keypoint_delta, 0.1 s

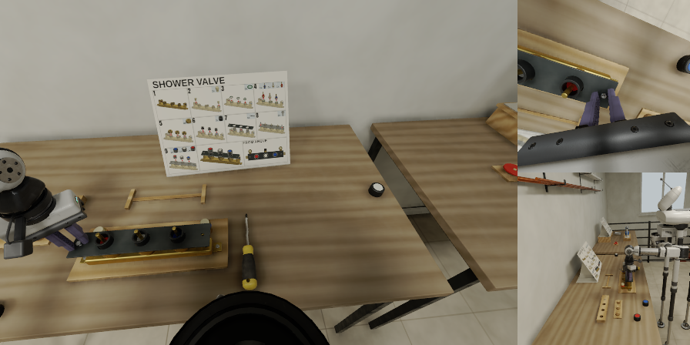R -398 458 223, -1 100 0, -80 0 -60, 17. Base. Head -6 47. Camera 558, 0 73 68, 100 0 0

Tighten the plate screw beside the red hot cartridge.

R500500500496500504504500496 B500500500
